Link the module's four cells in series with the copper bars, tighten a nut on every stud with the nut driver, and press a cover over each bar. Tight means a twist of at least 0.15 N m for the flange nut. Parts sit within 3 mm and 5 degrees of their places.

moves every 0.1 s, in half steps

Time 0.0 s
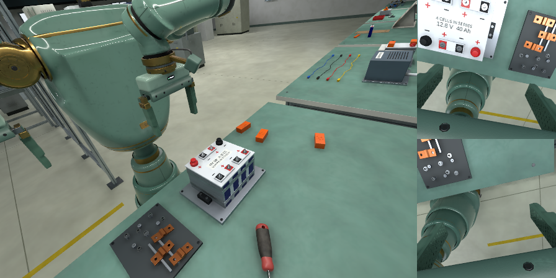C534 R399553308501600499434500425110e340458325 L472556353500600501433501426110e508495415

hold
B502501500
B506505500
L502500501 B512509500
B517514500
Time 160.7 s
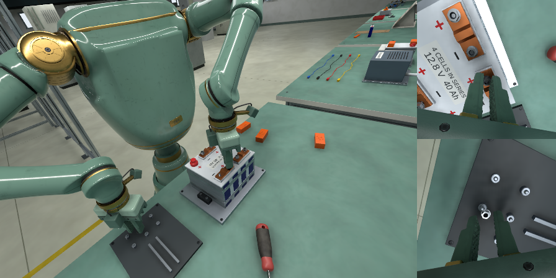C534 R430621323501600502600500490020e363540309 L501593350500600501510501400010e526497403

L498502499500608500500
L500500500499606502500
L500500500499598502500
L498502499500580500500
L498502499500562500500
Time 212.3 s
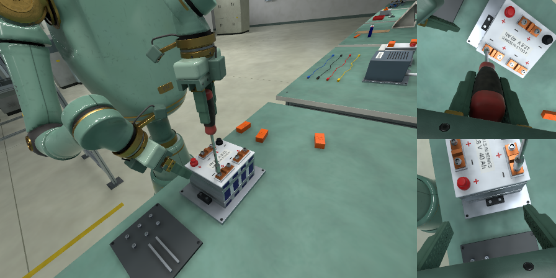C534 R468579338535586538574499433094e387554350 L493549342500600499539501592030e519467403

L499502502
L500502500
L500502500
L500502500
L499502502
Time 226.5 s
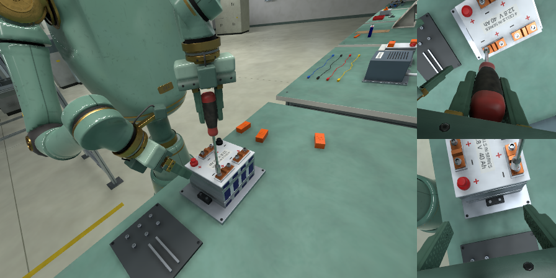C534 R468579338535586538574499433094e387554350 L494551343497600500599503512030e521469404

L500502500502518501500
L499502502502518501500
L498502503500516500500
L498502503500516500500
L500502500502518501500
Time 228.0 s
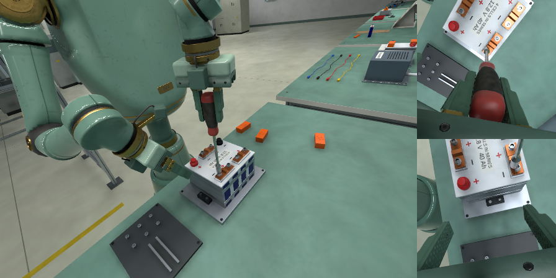C534 R468579338535586538574499433094e387554350 L494551343498600501594503466030e521469404

L497502500502516501500
L499502502502516501500
L499502502502518501500
L500502503500518503500
L497502500502516501500
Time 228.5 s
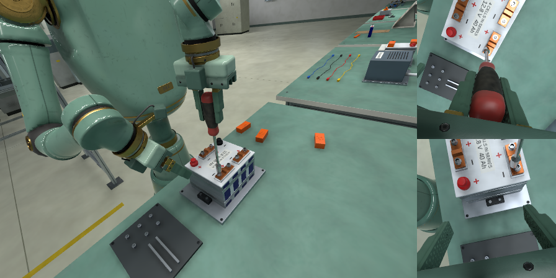C534 R468579338535586538574499433094e387554350 L494551343497600502588503452030e520469404

L498502503500516500500
L498502503500518500500
L500502503500518503500
L499502502502516501500
L499502502502516501500
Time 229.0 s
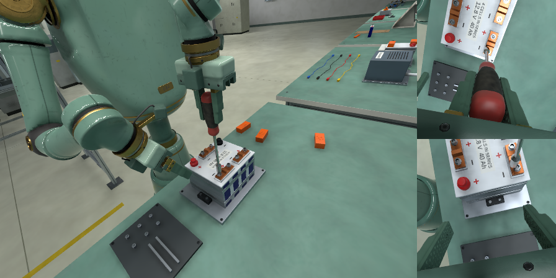C534 R468579338535586538574499433094e387554350 L494551343498600503580503440030e520469404

L500502500502518501500
L499502502502518501500
L498502503500516500500
L498502503500516500500
L499502502502518501500
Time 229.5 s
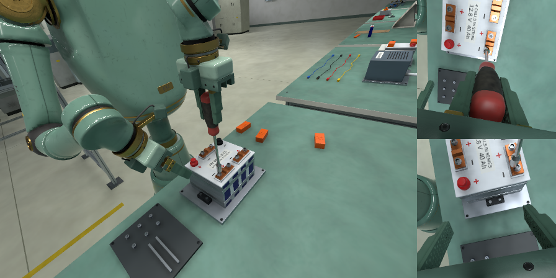C534 R468579338535586538574499433094e387554350 L494551343499600503570503428030e520469403

L499502502502518501500
L499502502502516501500
L499502502502516501500
L500502500502518501500
L498502503500518500500
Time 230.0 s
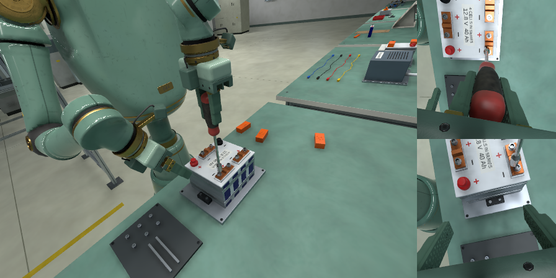C534 R468579338535586538574499433094e387554350 L494551343499600504558504418030e520469403

L498502503500516500500
L500502500502516501500
L499502502502518501500
L500502500502518501500
L498502503500518500500
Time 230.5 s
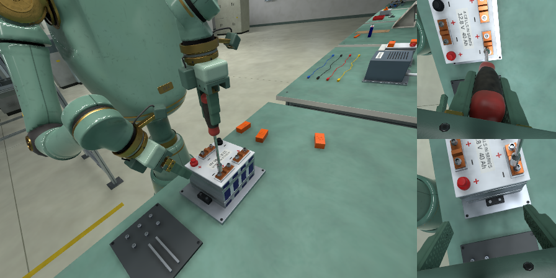C534 R468579338535586538574499433094e387554350 L494551343499600504545504411030e519469403

L498502499502516501500
L500502500502516501500
L502502501500516503500
L499502504499518502500
L498502503500518500500
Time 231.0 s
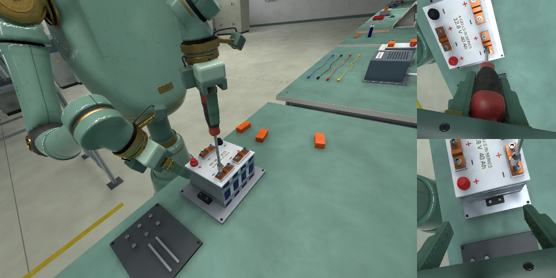C534 R468579338535586538574499433094e387554350 L494551343500600503531503405030e520469403

L498502503500518500500
L500502500502516501500
L500502500502516501500
L498502503500516500500
L498502503500518500500
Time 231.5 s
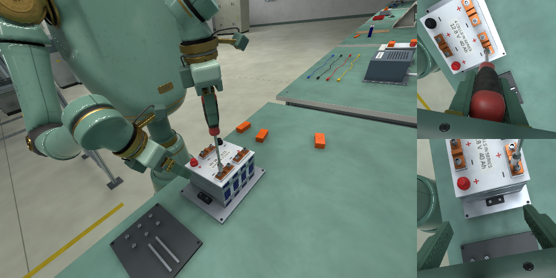C534 R468579338535586538574499433094e387554350 L494551343501600503516503401030e519468403

L500502500502518501500
L500502500502518501500
L498502503500516500500
L498502503500516500500
L500502500502518501500
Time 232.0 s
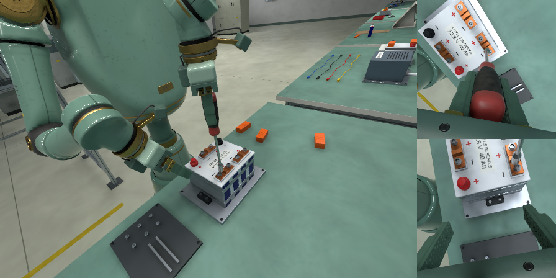C534 R468579338535586538574499433094e387554350 L494551343501600503501503400030e519468403

L500502500502518501500
L500502500502516501500
L498502503500516500500
L498502503500518500500
L500502500502518501500
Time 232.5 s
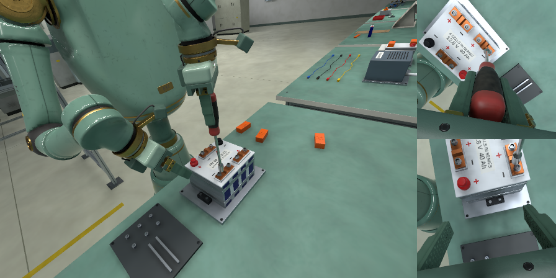C534 R468579338535586538574499433094e387554350 L494551343502600503485503401030e519468403

L500502500502516501500
L500502500502516501500
L498502503500518500500
L498502503500518500500
L500502500502518501500
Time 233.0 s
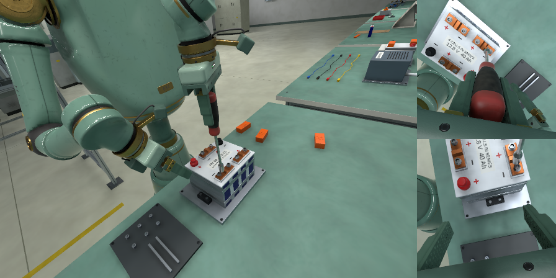C534 R468579338535586538574499433094e387554350 L494551343503600503470504405030e519468403

L500502500502516501500
L498502503500516500500
L496502502500518500500
L498502499502518501500
L500502500502516501500
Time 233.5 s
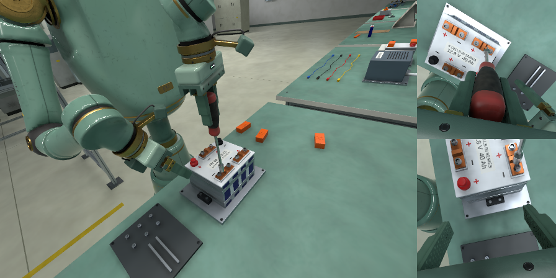C534 R468579338535586538574499433094e387554350 L494551343503600503457504410030e518468402

L502502501500516503500
L499502504499518502500
L498502503500514500500
hold
hold
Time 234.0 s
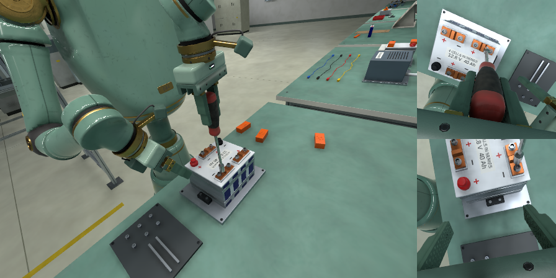C534 R468579338535586538574499433094e387554350 L494551343504600502447504415030e519468403

hold
L499502502
L500496500500500500500
L500492500
L500486500
L500486500
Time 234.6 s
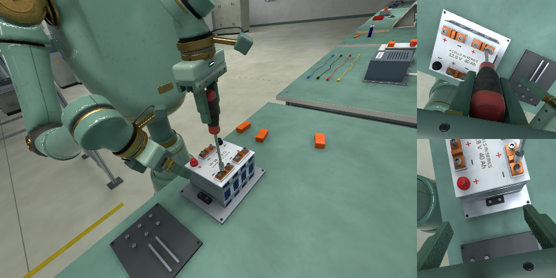C534 R468579338535586538574499433094e387554350 L494550343504600503447504415030e519467403

L500488500
hold
hold
hold
L499498502500480500500
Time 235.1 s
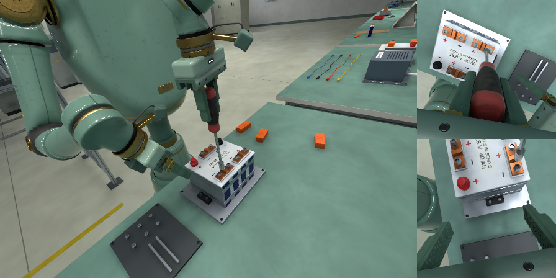C534 R468579338535586538574499433094e387554350 L494549343504600503448504415030e519466403

L499498502500446500500
L500500503499420502500
L502500501499412502500
L500498500500410500500
L499498502500410500500
